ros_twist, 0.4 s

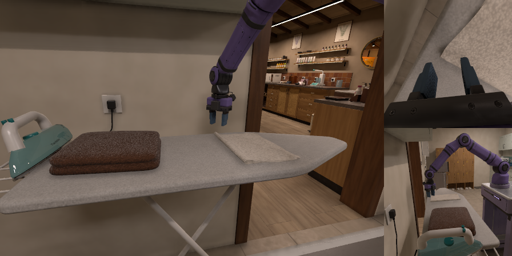R 940 26 945, 0 0 -100, -71 -71 0, 42. Camera 200 315 1144, 94 -22 -28, -22 -97 1

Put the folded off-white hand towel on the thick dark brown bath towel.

twist: {linear: {x: 0.008, y: -0.002, z: -0.096}, angular: {x: 0.00, y: 0.00, z: 0.00}}
gripper: {position: 0.042}
